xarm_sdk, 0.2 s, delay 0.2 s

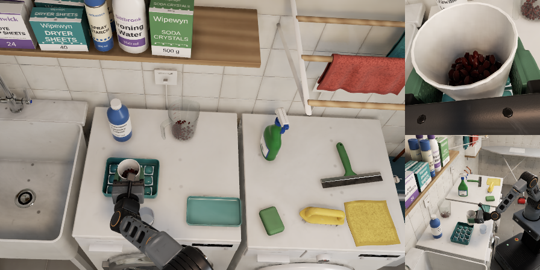R 632 -120 199, 72 -64 -26, -66 -75 1, 66. Camera 111 153 1424, 33 -39 -86, -69 -72 6
arm.set_servo_cartesian([632.1, -119.7, 198.7, 177.2, -75.0, -38.7])
arm.set_gripper_position(600)

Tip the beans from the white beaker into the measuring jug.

arm.set_servo_cartesian([625.8, -214.4, 220.8, 171.7, -75.1, -38.4])
arm.set_gripper_position(556)
